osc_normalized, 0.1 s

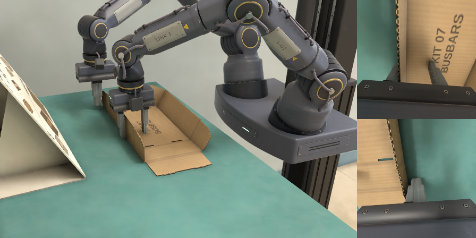R 580 -165 907, -1 0 -100, 100 2 -1, 0. L 529 42 894, -4 0 -100, -100 0 4, 51. Base. Camera 823 981 1380, -37 -83 -42, -92 40 4

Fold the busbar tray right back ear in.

[-0.105, 0.020, -0.002, 0.000, 0.000, 0.000, 1.00, 0.000, 0.000, 0.000, 0.000, 0.000, 0.000, 0.09, 0.000, 0.000, 0.000]
